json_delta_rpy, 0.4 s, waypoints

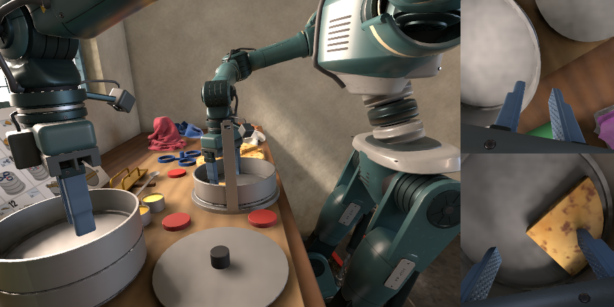R 389 42 60, -2 -5 -100, 51 86 -5, 91. L 540 396 152, 0 0 -100, -70 71 -1, 30. Base. Camera 333 678 306, 6 -96 -28, -100 -5 -6

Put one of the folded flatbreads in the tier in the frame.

{"right": {"position": {"x": 9.9, "y": 0.2, "z": 26.0}, "rotation": {"roll": -0.1, "pitch": 0.1, "yaw": -1.0}, "grip": 0.83}, "left": {"position": {"x": 0.4, "y": 0.3, "z": -0.5}}}
